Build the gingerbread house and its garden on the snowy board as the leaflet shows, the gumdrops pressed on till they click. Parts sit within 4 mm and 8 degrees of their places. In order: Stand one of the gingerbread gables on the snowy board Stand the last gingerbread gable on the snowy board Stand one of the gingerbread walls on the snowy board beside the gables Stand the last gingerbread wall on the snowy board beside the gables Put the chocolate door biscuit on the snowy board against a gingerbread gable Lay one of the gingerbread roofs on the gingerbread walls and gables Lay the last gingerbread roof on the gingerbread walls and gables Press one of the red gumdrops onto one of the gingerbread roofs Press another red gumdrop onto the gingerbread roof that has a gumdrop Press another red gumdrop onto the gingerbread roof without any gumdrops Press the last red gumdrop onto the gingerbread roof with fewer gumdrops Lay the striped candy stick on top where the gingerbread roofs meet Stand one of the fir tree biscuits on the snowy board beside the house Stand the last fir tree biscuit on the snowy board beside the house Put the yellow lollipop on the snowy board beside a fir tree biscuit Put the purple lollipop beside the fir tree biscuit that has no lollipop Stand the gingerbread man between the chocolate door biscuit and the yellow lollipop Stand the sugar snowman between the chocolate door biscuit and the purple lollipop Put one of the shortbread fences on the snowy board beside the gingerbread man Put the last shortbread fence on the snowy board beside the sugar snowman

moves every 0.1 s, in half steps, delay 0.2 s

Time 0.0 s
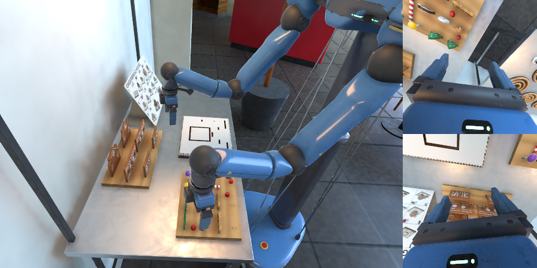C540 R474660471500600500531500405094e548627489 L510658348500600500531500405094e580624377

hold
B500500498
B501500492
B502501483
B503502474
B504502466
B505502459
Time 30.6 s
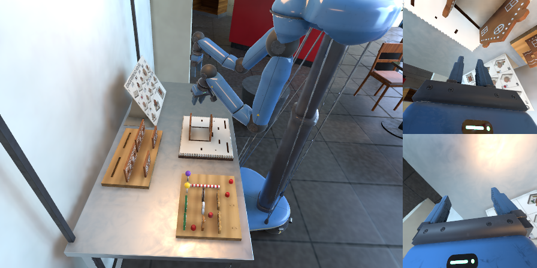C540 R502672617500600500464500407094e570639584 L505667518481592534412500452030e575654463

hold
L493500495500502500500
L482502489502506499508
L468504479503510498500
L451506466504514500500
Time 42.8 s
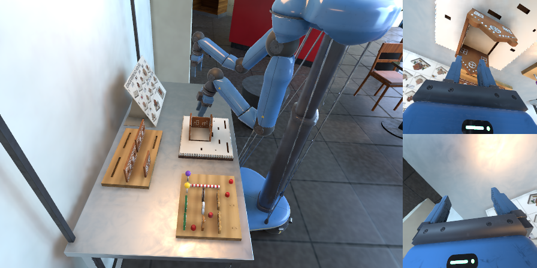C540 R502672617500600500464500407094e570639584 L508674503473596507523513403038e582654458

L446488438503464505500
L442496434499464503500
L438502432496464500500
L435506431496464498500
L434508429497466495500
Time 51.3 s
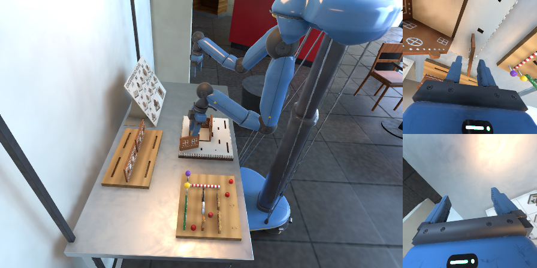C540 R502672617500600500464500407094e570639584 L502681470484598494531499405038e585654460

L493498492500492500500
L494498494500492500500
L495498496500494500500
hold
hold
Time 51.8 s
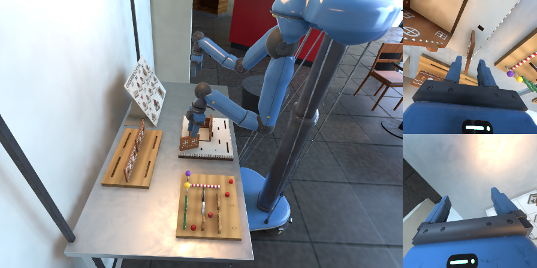C540 R502672617500600500464500407094e570639584 L501681468484598493538500408038e583654461

hold
L500502500500502500500
L497508499501504502500
L496518500501506502500
L494528501
L495532499
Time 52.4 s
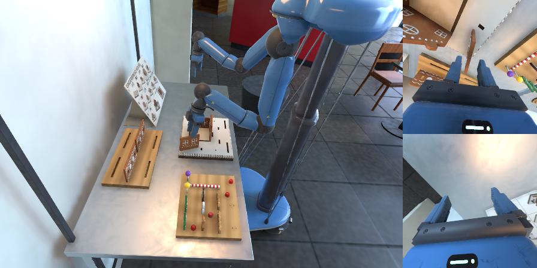C540 R502672617500600500464500407094e570639584 L500682468484598493538500408038e583654461

L495532499
L496526498
L499516498
L500508500
hold
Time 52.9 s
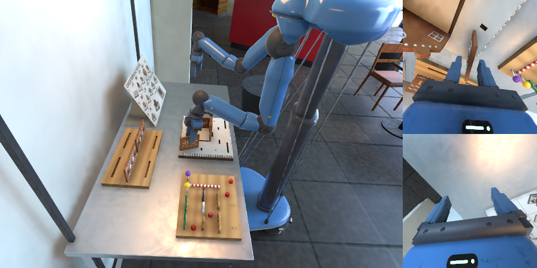C540 R502672617500600500464500407094e570639584 L498690468483598494536500407038e584654461

hold
L500500500500500500462
hold
hold
hold
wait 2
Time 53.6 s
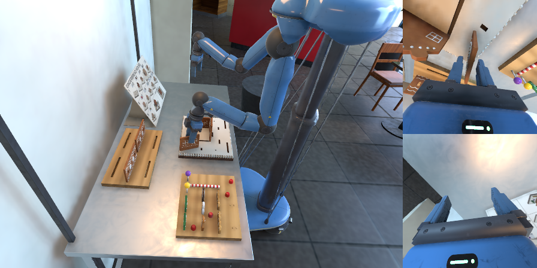C540 R502672617500600500464500407094e570639584 L498691468483598494536500407025e584654461

hold
hold
L500496500
L500490500
L500482500
L502474499
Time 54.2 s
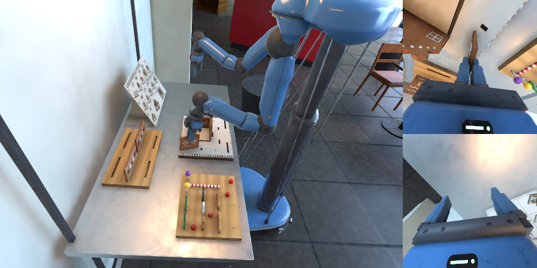C540 R502672617500600500464500407094e570639584 L498690468483598494536500407011e584654461

L503468501500502500500
L507470505500506500500
L513476511499512498500
L523484519499520498500
L533492525500526500500
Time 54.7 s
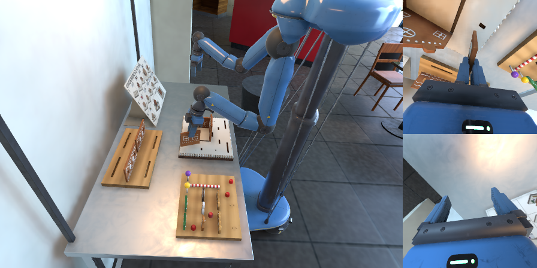C540 R502672617500600500464500407094e570639584 L499683469483598494533500406011e583654461

L541498532501530497500
L543504535501530497500
L537512532500526500500
L524516526501520502500
L512520521501512502500
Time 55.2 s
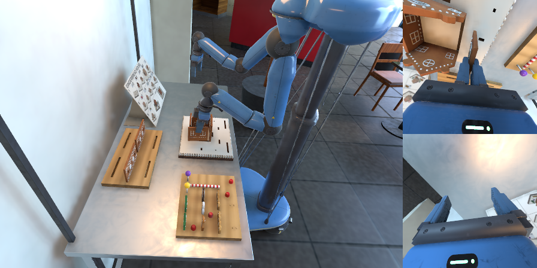C540 R502672617500600500464500407094e570639584 L509683477483599498508499400011e590653458

L505524518
L501520513
L500514509
L500508504
hold
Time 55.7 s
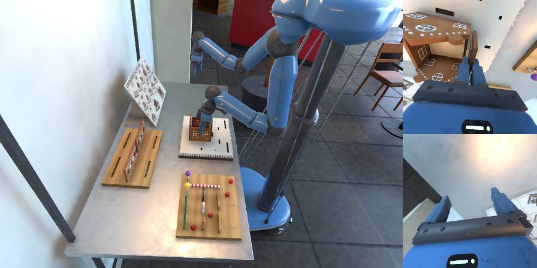C540 R502672617500600500464500407094e570639584 L512688482483598500500500400011e594652455

hold
hold
L501500502503500501500
L501502506
L500502509
L500502509
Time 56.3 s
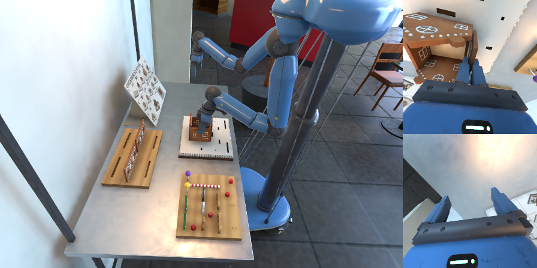C540 R502672617500600500464500407094e570639584 L512689482482598501501501400011e595652455

L500502509
L500502509
L499504507
L500506504
L501506502
